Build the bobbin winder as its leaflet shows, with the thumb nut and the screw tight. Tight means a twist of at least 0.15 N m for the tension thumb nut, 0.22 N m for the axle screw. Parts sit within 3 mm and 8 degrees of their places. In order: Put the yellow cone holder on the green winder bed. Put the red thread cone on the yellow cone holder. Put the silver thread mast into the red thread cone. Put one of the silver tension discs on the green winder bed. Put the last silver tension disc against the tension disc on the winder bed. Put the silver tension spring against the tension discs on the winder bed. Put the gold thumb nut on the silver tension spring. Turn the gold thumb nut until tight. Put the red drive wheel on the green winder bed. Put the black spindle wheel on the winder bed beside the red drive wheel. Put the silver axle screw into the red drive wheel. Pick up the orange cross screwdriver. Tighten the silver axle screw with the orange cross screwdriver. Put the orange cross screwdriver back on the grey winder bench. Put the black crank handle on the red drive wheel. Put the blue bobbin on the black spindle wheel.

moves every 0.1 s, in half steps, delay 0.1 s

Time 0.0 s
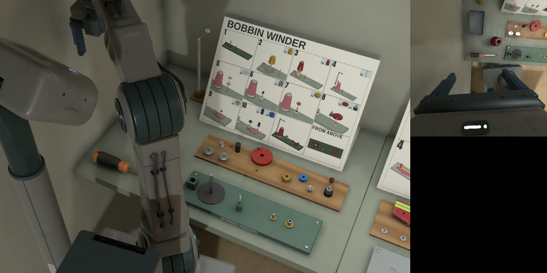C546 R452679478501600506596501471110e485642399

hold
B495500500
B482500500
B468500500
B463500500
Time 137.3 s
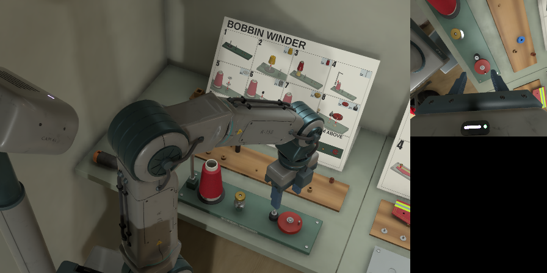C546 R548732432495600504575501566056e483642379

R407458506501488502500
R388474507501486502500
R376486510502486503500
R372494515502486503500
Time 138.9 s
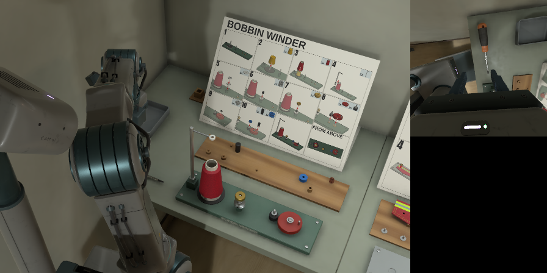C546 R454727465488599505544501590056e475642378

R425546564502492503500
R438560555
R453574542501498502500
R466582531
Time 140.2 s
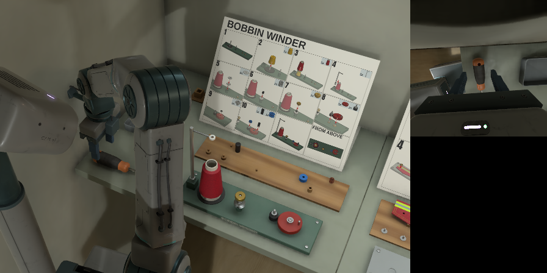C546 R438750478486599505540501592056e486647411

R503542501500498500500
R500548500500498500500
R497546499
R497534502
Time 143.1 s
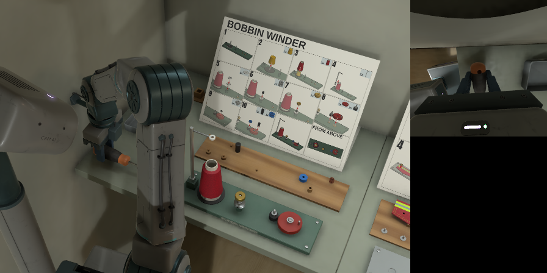C546 R440753479486599505539501592033e487647413

R588468529
R611482538
R623488541499506498500
R625490545499518498500
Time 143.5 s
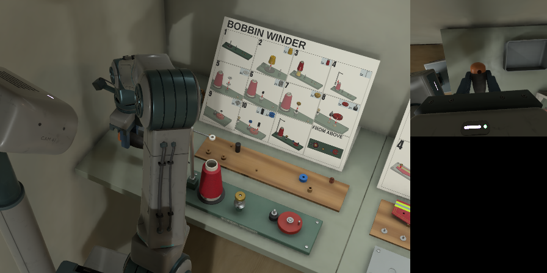C546 R461748487486599505540502592033e492647410

R626488542500536500500
R629484535502554499500
R631482521502564499500
R630482505499566498500
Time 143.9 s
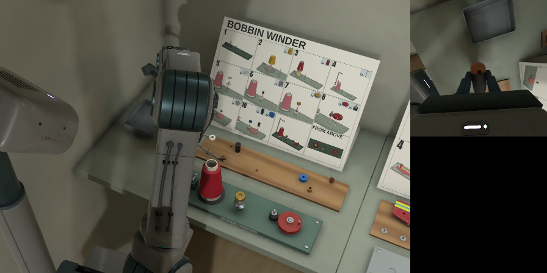C546 R485746494487599509564501577033e496647410

R630480491500566500500
R630476481502566499500
R625476477508564502500
R612480479518558505500
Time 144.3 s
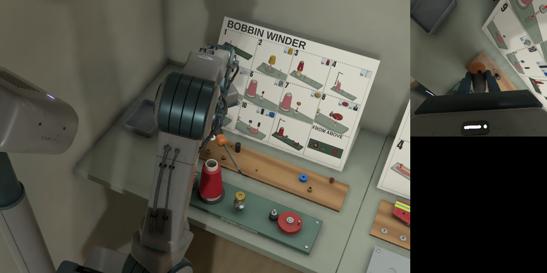C546 R516741491493598516594501535033e499646404

R602482483526554506500
R597482486529552504500
R599484488530550501500
R600484487530550498500
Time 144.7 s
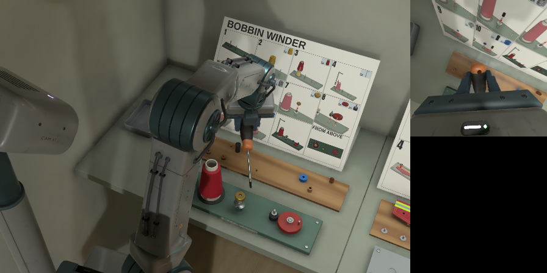C546 R537737488499593537600502498033e498644397

R604484485530550494500
R608484481530550491500
R610488480528544491500
R610492480523530491500
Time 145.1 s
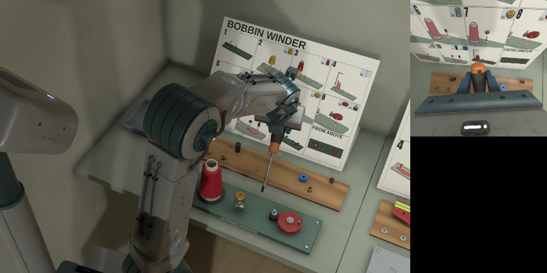C546 R559734483519583553593502465033e498644394

R596506480515518494500
R571524483
R540536487502502499500e541510503
R517538493
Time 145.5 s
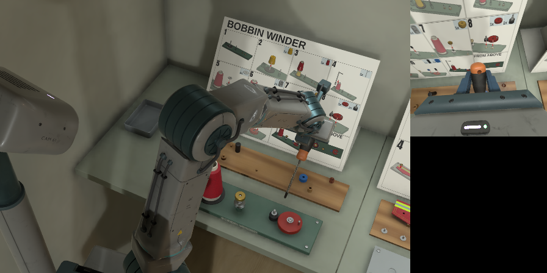C546 R575738480525578557590502457033e505645395

R503530493
R494516499
R497506499
hold
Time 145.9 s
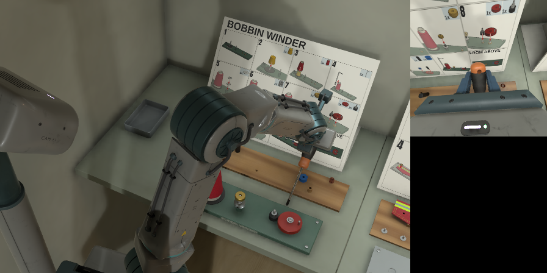C546 R575742479525578557590502457033e508646395

hold
hold
R498508497
R495512493
R492504488496500501500
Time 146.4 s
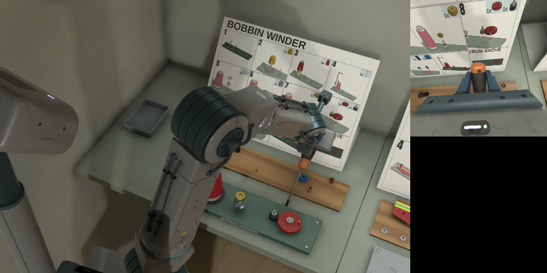C546 R574743479525578557591502458033e508646395

R491486487492500503500
R488472482487500506500
R486466473484500509500
R483462465480500509500
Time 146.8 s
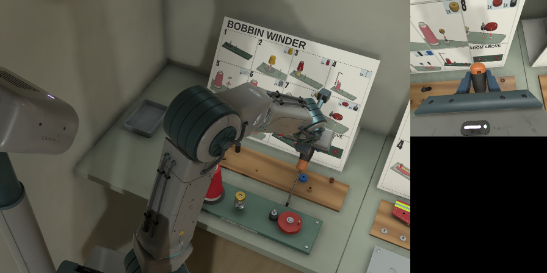C546 R572739475522583551590502457033e503645394

R482462459478500510500
R480462453476500511505
R478460447476500511500
R476464444476500511500
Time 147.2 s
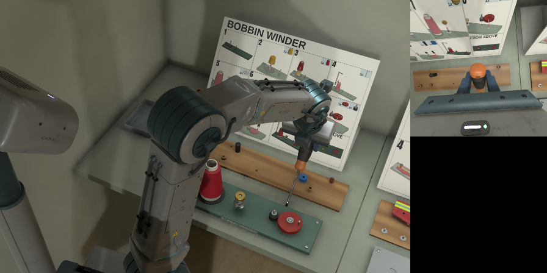C546 R568731466516592537590502457032e498643391

R474470445476500511500
R474478445474500511500
R473484443475500510500
R474488445478500510500
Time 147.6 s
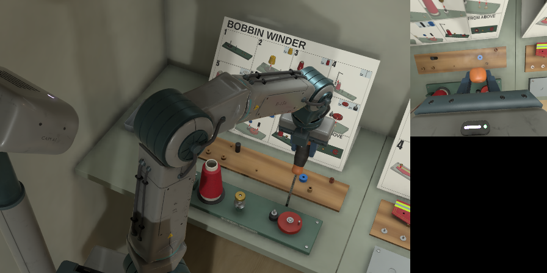C546 R563725455509597522590501456032e493642389

R478494450480498509500
R480498460482498510500
R483500465484500509500
R487502475487500506500
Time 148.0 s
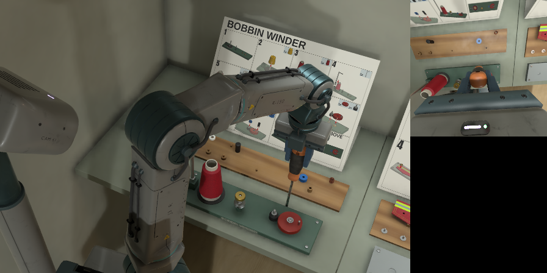C546 R559724446504599510590501457032e491642387

R490502482491500504500
hold
R498502497
hold
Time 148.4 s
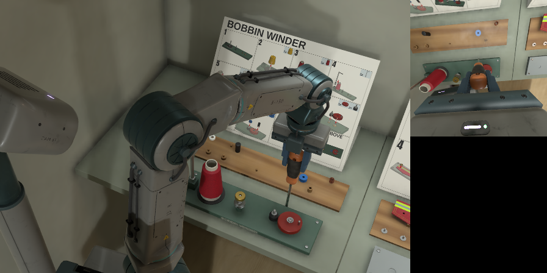C546 R558724443502600506590501456032e491642387

hold
R500502500498500501490
R501500502
R501486502500498500500
R500470500500488500500
R500454500500456500500
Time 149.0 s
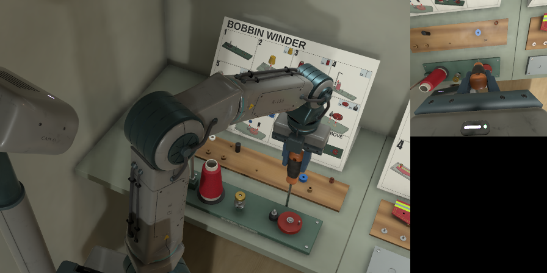C546 R558723443502600506591501457031e490642387

R500448500500422500500
R499448498500400500500
R500452493500394500500
R501464480500392500500
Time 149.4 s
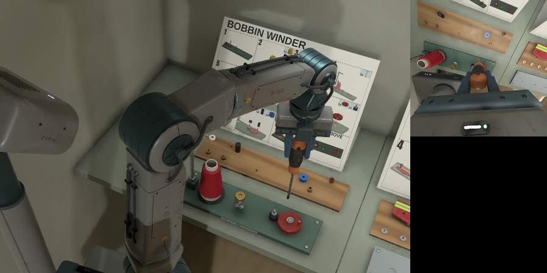C546 R557712444498600506599501512031e489642386

R502476464500392500500
R500488454500392500500
R502496453500392500500
R501510456500400500500
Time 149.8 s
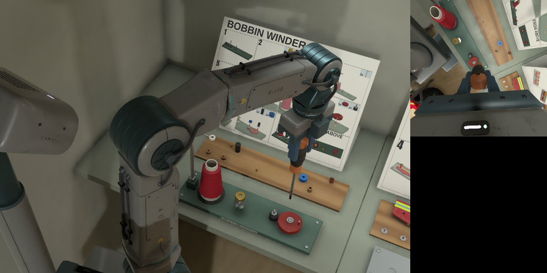C546 R556708438494600503563501577031e485642383

R499520460499416498500
R499524474499450498500
R499520488500480500500
R502514499
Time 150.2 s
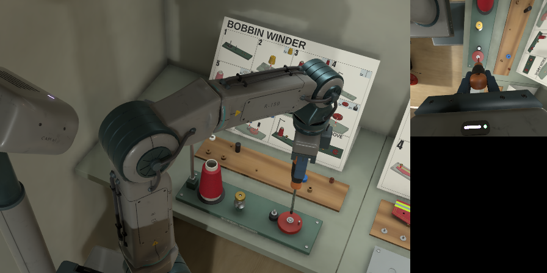C546 R555712431494600500519501598031e482642381

hold
R500502500
hold
hold
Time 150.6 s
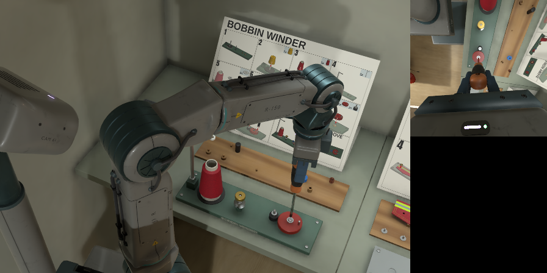C546 R555713431494600500519501598031e483642381

hold
R500502500
R502506499
R502508499500502500500
R500508500500510500500
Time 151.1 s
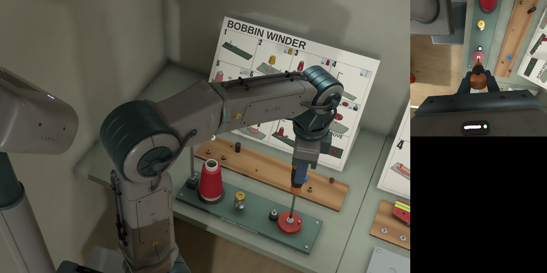C546 R555714431494600500519501598031e483642381

R499508498500526500500
R499506498500544500500
R500506500500574500500
R501506502498600501500
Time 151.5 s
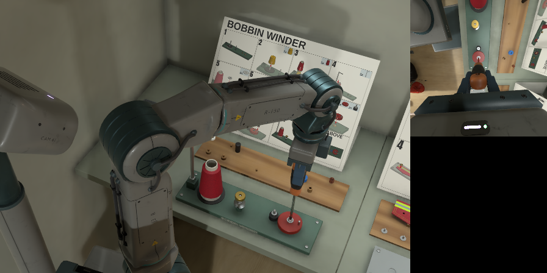C546 R556715431494600502548501587031e483642381

R501506502500614500500
R500504500500618500500
R500504500500618500500
R500504500500618500500
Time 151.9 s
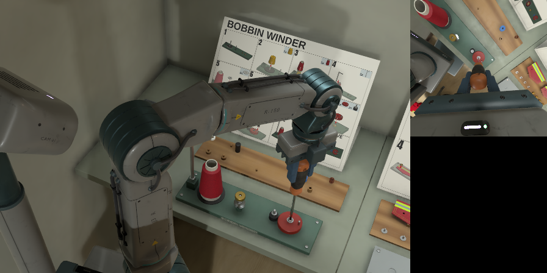C546 R558715430498600506597501525031e483642381

R500504500500618500500
R502504499500618500500
R502504499500618500500e497500509
R502504499500618500500
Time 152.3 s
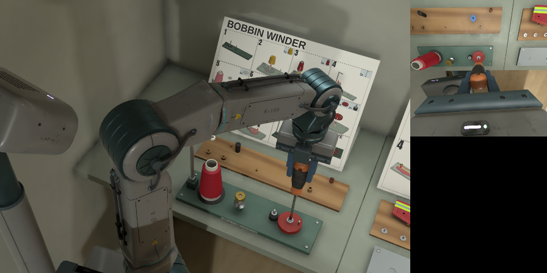C546 R558715428502600505584501445031e482642382

R500504500500618500500
R500504500500618500500
R500504500500618500500
R500506500500618500500
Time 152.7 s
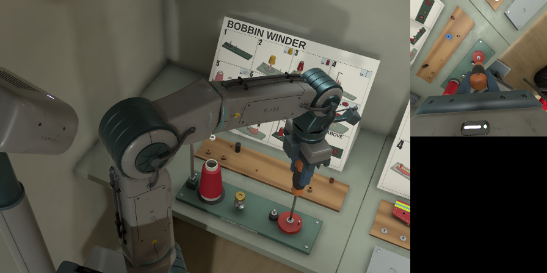C546 R557715426506600502516501401031e482642383

R502504499500618500500
R502504499500618500500
R500504500500618500500
R499506498500618500500
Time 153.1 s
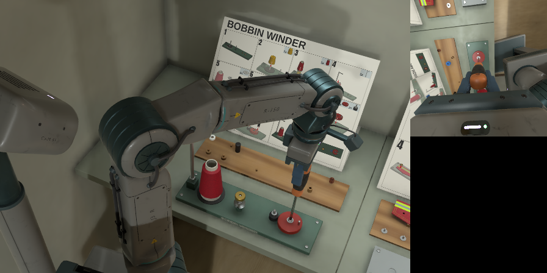C546 R555715426505600497438501422031e482642383

R499506498500618500500
R500504500500618500500
R500504500500618500500
R500504500500610500500
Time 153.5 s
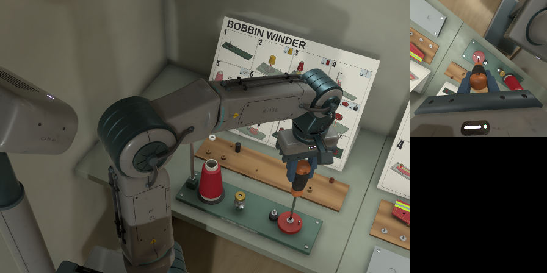C546 R553715427501600494400501493031e482642383

R500504500500572500500
R501504502500530500500
hold
hold
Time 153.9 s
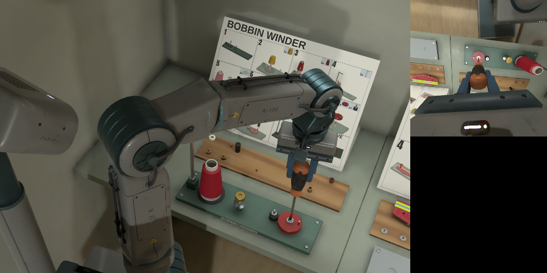C546 R553716428499600494403501525031e482642383

R500504500
hold
R500498500
R503492501500492500500
R502490499500454500500
R502494499500414500500
R499498498500390500500
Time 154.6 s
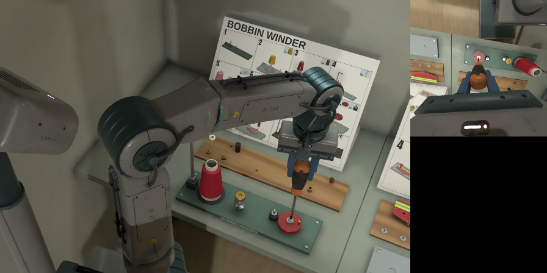C546 R553714427501600494400501505031e481642383

R500500500500386500500e497500502
R500500500500384500500
R502500499500386500500
R500498500500384500500
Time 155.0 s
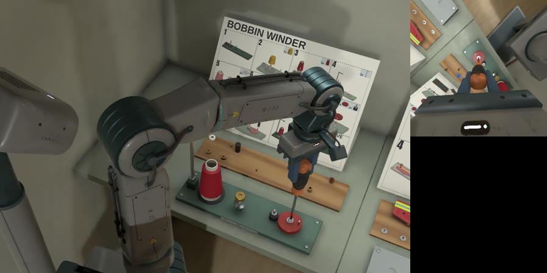C546 R555714426505600497428501431031e481642383

R500498500500384500500
R500498500500384500500
R500500500500386500500
R500500500500386500500
